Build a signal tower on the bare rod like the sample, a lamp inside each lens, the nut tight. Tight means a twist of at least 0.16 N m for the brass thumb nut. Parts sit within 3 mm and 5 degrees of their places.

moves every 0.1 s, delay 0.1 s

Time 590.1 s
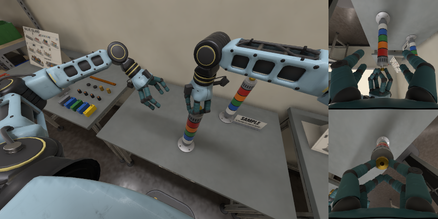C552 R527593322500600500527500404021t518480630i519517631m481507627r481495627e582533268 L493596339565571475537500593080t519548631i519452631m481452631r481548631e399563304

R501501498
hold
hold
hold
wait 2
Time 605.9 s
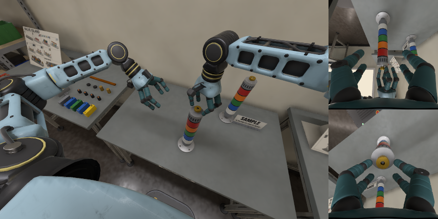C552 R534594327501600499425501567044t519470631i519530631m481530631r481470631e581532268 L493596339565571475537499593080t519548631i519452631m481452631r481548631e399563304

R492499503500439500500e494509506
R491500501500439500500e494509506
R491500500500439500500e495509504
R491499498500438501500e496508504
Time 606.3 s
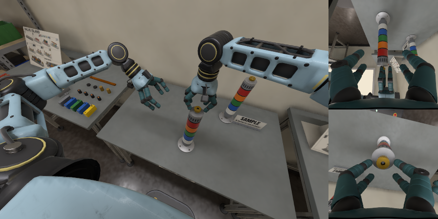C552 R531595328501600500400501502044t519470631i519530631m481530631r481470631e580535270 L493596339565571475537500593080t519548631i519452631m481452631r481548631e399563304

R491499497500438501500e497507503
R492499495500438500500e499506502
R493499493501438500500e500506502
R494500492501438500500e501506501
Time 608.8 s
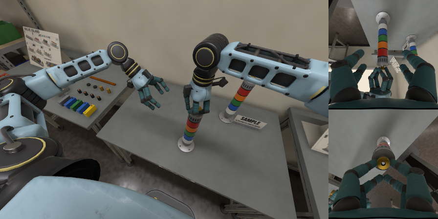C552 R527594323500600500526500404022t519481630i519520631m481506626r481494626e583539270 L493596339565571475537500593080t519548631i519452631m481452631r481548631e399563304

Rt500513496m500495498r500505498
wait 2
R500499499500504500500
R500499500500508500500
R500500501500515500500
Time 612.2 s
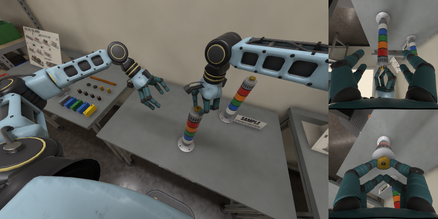C552 R535594324501600500480501598021t519482631i519520631m481506626r481494626e583528266 L493596339565571475537500593080t519548631i519452631m481452631r481548631e399563304

R501499492500542500500e500492497
R500499492500542500500e499492497
R499499492500541500500e498492497
R498499493500541500500e497492497
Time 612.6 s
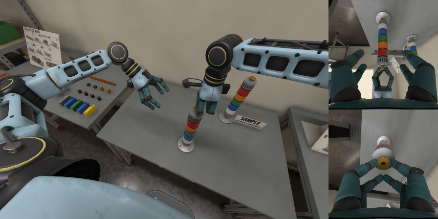C552 R535595323501600499522501598021t519482631i519519631m481506626r481494626e583526265 L493596339565571475537499593080t519548631i519452631m481452631r481548631e399563304

R497499493500541500500e496492497
R497499493500542500500e495491497
R496499494500542500500e495491497
R496499494500541500500e494491497
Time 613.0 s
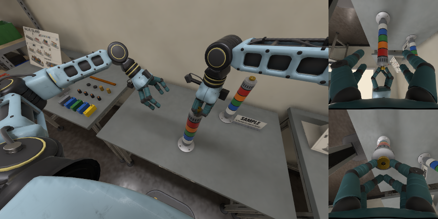C552 R534594321500600499564501577021t519482631i519519631m481506626r481494626e582523264 L493596339565571475537500593080t519548631i519452631m481452631r481548631e399563304

R495499495500541500500e493491498
R495499496501541500500e492491498
R495499496501542500500e491491498
R495500497501542500500e490492499
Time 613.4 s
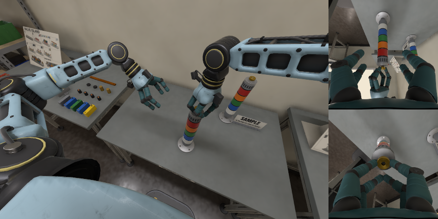C552 R532595320500600499594500533021t518482631i519519631m481506626r481494626e579519263 L493596339565571475537500593080t519548631i519452631m481452631r481548631e399563304

R495500498500541500500e490492499
R495500499500537501500e490493500
R496500499500531500500
R497499499500524500500
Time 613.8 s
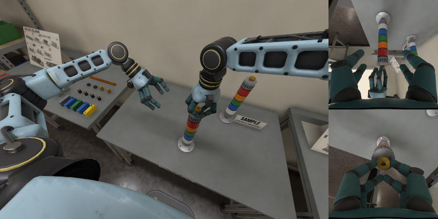C551 R531591322499600500599501489021t518482631i519519631m481506626r481494626e577512264 L494592342565571474538499593080t519548631i519452631m481452631r481548631e400559308

R498499499500517500500
R499499499500510500500
hold
hold
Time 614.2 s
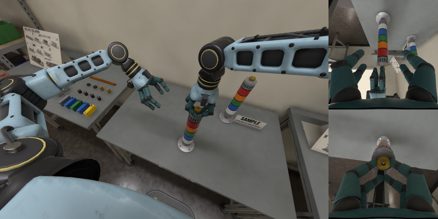C552 R530595320500600499597500475021t518482631i519519631m481506626r481494626e575515262 L493596339565571475537500593080t519548631i519452631m481452631r481548631e399563304

hold
Rt500509497i500484494m500496498r500504498
Rt500503499i500495498m500499499r500501499
Rt500499500i500501500m500501500r500499500
Rt500497500i500503500m500503500r500497500
Rt500495500i500505500m500505501r500495501
Rt500488500i500512500m500517503r500483503
Rt500491500i500508500m500518504r500482504
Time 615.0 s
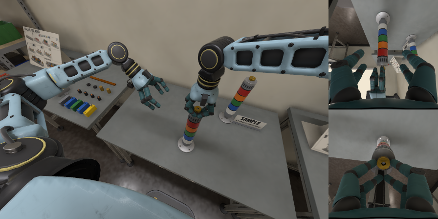C552 R530595320500600499597500475030t518477631i519524631m481510627r481490627e575515262 L493596339565571475537500593080t519548631i519452631m481452631r481548631e399563304

Rt500495500m500516503r500484503
Ri500501500
Rm500505501r500495501
hold
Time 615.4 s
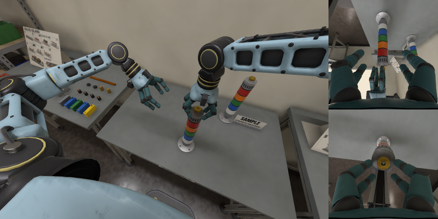C552 R529595320500600499597500475044t518470631i519530631m481528630r481473630e575515262 L493596339565571475537500593080t519548631i519452631m481452631r481548631e399563304

hold
Rm500501500r500499500
R501499498501496500500m500501500r500499500
R502499498501490500500
R504499498500479500500
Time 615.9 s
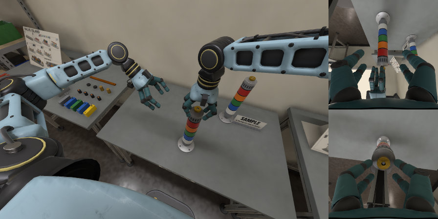C552 R530595320500600500597500477044t518470631i519530631m481529631r481471631e575515262 L493596339565571475537500593080t519548631i519452631m481452631r481548631e399563304

R506500498500469500500
R509500499500455500500e512511502
R510499500500444500500e513513502
R511499502500437500500e513514503
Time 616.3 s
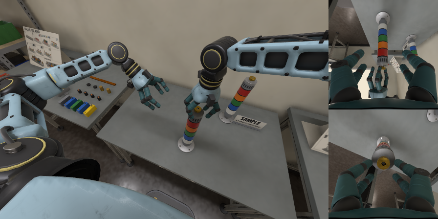C552 R532594320500600500597500524044t518470631i519530631m481530631r481470631e579518262 L493596339565571475537500593080t519548631i519452631m481452631r481548631e399563304

R510499503500434500500e512516504
R509499505500434500500e510517505
R508499506500434500500e507517506
R506499508500434500500e504517507
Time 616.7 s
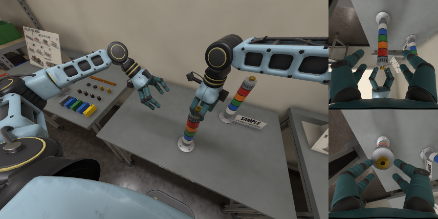C552 R534594322500600500554500584044t518470631i519530631m481530631r481470631e583523264 L493596339565571475537499593080t519548631i519452631m481452631r481548631e399563304

R504500509500433500500e502516508
R501500509500433500500e499516509
R498500509500433500500e497515509
R497500508500434500500e495514509
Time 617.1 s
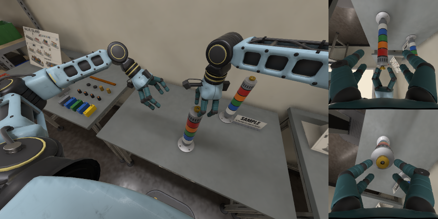C552 R535594325500600499480501598044t518470631i519530631m481530631r481470631e583528266 L493596339565571475537499593080t519548631i519452631m481452631r481548631e399563304

R496500508500434500500e494513508
R494500507500433500500e493512508
R493500505500433500500e493512507
R492500504501433500500e494511506
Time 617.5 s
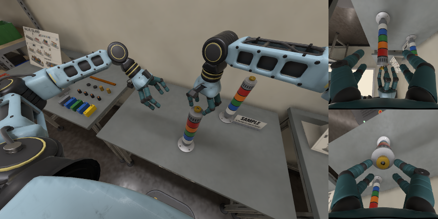C552 R534594327501600499424501565044t518470631i519530631m481530631r481470631e582532268 L493596339565571475537499593080t519548631i519452631m481452631r481548631e399563304

R491500502500434500500e494510506
R490499500500434500500e495509505
R489499498500434500500e495508505
R490500495501433500500e497507503
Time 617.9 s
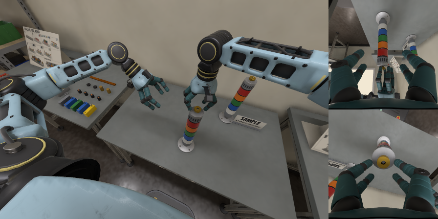C552 R530594328501600500401501484044t518470631i519530631m481530631r481470631e580535270 L493596339565571475537499593080t519548631i519452631m481452631r481548631e399563304

R490500493500433500500e499507502
R492500492500433500500e501507501
R494499490500433500500e502506501
R496499489500433501500e505506499
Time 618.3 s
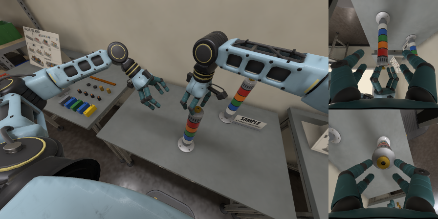C552 R527594326500600500440501420044t518470631i519530631m481530631r481470631e580537271 L493596339565571475537499593080t519548631i519452631m481452631r481548631e399563304

R498499488500435500500e506506499
R499499489500443500500e506505499
R500500491500452500500e505504499
R500500493500465500500
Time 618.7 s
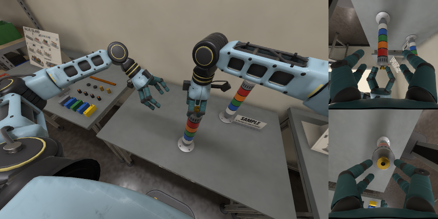C552 R527594323500600501505501400044t518470631i519530631m481530631r481470631e582539270 L493596339565571475537499593080t519548631i519452631m481452631r481548631e399563304

R501500495500476500500
R501499496500487500500
hold
R500499498500498500500
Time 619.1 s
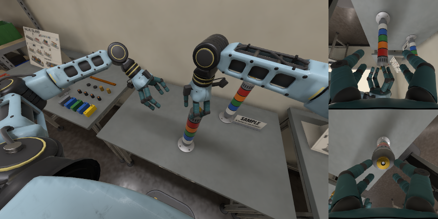C552 R527595323500600500525500403044t518470631i519530631m481530631r481470631e583540270 L493596339565571475537500593080t519548631i519452631m481452631r481548631e399563304

hold
hold
hold
R501501499
hold
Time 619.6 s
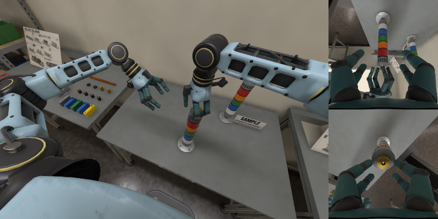C552 R526594323500600500527500404044t518470631i519530631m481530631r481470631e583540270 L493596339565571475537500593080t519548631i519452631m481452631r481548631e399563304

hold
hold
hold
Rt500512500i500488500m500488500r500512500
hold
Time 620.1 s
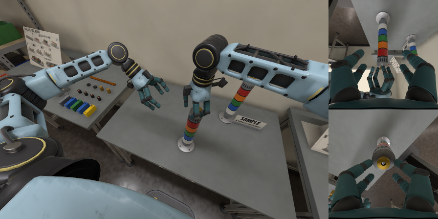C552 R527595323500600500526500404043t518471631i519530631m481529631r481471631e583540270 L493596339565571475537500593080t519548631i519452631m481452631r481548631e399563304

Rt500512500i500488500m500488500r500512500
Rt500501499i500497499m500497499r500503499
Rt500505498i500491497m500493497r500507497
Rt500510496i500484494m500487495r500513495
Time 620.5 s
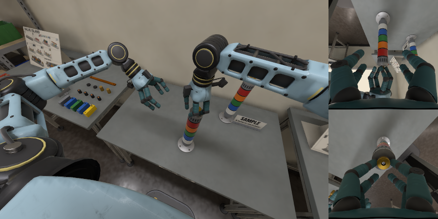C552 R527595323500600500526500404025t518480631i519521632m481518631r481482631e583540270 L493596339565571475537500593080t519548631i519452631m481452631r481548631e399563304

Rt500512496i500481493m500485494r500515494
Rt500513496i500480493m500487495r500513495
Rt500513496
hold
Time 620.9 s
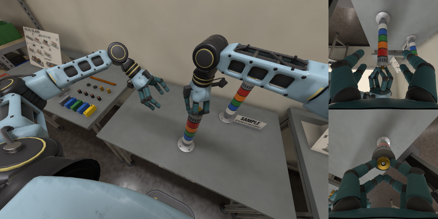C552 R527595323500600500526500404022t518482630i519520631m481507627r481494627e583540270 L493596339565571475537500593080t519548631i519452631m481452631r481548631e399563304

Rt500509497i500485495m500500501r500500501
Rt500506499i500490497m500505502r500495502
Rm500504502r500496502
hold
Ri500490497
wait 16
R500500499500504500500
R500500499500509500500
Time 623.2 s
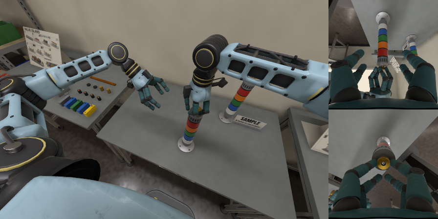C552 R527595323500600500526500404023t518481631i519520631m481510629r481490629e583540270 L493596339565571475537500593080t519548631i519452631m481452631r481548631e399563304

R500500500500516500500
R500500501500522501500
R500500503500529500500
R501500504500535500500e495497501
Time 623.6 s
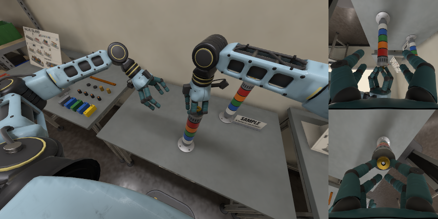C552 R526595323500600500512500401023t518481631i519520631m481510629r481490629e582540270 L493596339565571475537500593080t519548631i519452631m481452631r481548631e399563303

R502500504500539500500t500508497i500488496m500498499r500502499e494495501
R503500504501541500500t500509497i500487496m500497498r500503498
R504500504501542500500t500510497i500486496m500496498r500504498
R504500504500542500500t500511496i500484495m500495498r500505498
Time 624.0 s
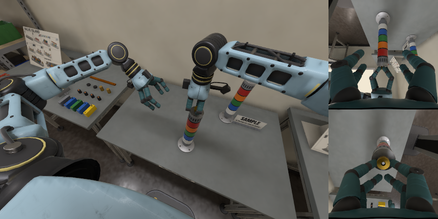C552 R527595325500600501464501407022t518481631i519520631m481508627r481492627e581538270 L493596339565571475537500593080t519548631i519452631m481452631r481548631e399563304

R505499504500542500500t501512496i500482494m500494498r500506498
R506499503500541500500t501513495i500480492m500493497r500507497e497496500
R506499502500541500500e498495499
R507499501501541500500t500513495e499495499
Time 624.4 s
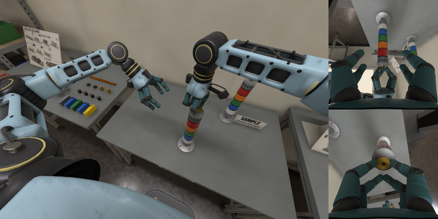C552 R528595327500600500425500434021t519482631i519520631m481506627r481494627e580537270 L493596339565571475537500593080t519548631i519452631m481452631r481548631e399563304

R507499501501541500500e499496499
R507500500501541500500e500496499
R508500500500542500500e500496499
R508500499500542500500
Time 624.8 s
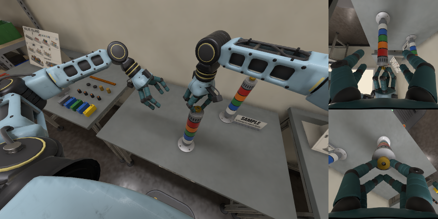C552 R530594328501600501403501475021t518482630i519520631m481506627r481494627e580535270 L493595339565571475537499593080t519548631i519452631m481452631r481548631e399563303

R508499498500542500500
R507499497500541500500
R507499496500541500500e501495498
R507499496500541500500e501494497
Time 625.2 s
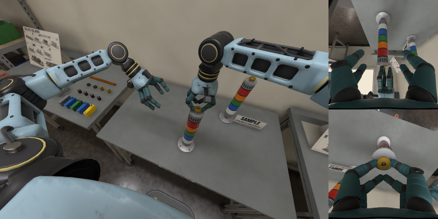C552 R532595328501600500403501523021t518482630i519520631m481506627r481494627e582534269 L493596339565571475537500593080t519548631i519452631m481452631r481548631e399563304

R506499495500541500500e502493497
R506499494500541500500e502494497
R505499494500541500500e502494497
R505499493500541500500e502494497
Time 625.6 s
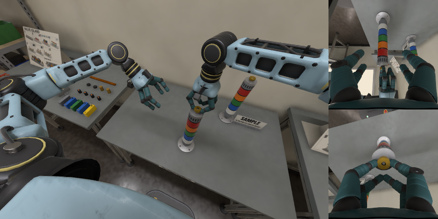C552 R534595327501600500424501565021t518482630i519520631m481506627r481494627e583532268 L493596339565571475537500593080t519548631i519452631m481452631r481548631e399563304

R504499493500541500500e502494497
R504499493500542500500e502494497
R503499492500542500500e501494496
R502499492500542500500e501493496
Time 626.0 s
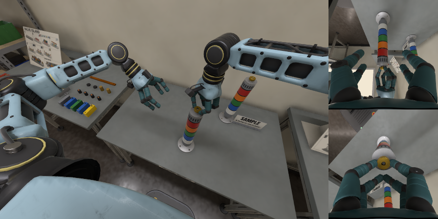C552 R535595325501600500457501590021t518482630i519520631m481506627r481494627e583530267 L493596339565571475537500593080t519548631i519452631m481452631r481548631e399563303

R502499492500541500500e500493496
R501499492500541500500e500492496
R500499492500541500500e499492497
R499499492500542500500e499492497
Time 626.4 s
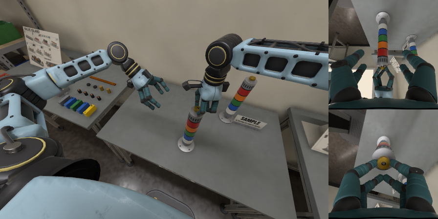C552 R535595323500600500503500600021t518482630i519520631m481506627r481494627e584527265 L493596339565571475537500593080t519548631i519452631m481452631r481548631e399563304

R499499492500542500500e498492497
R498499493500541500500e497492497
R497499493500541500500e496492497
R497499494500541500500e495491498
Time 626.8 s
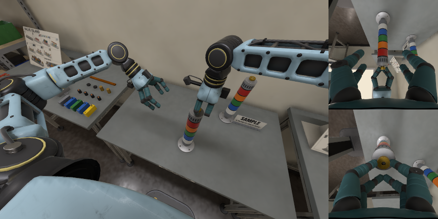C552 R535595321500600499549500587021t518482630i519520631m481506627r481494627e583524264 L493596339565571475537500593080t519548631i519452631m481452631r481548631e399563304

R496499494500542501500e494491498
R495499495500542500500e493491498
R495499495500542500500e491491498
R495499496500541500500
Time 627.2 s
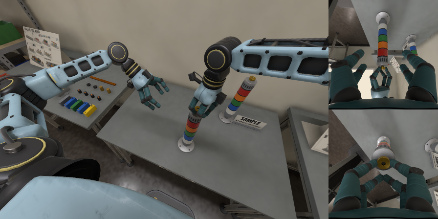C552 R533595320500600499587501549021t518482630i519519631m481506627r481494627e581520263 L493596339565571475537500593080t519548631i519452631m481452631r481548631e399563304

R495499496500541500500
R495499497500541500500
R495499498500537500500
R496499498501532500500e490493499
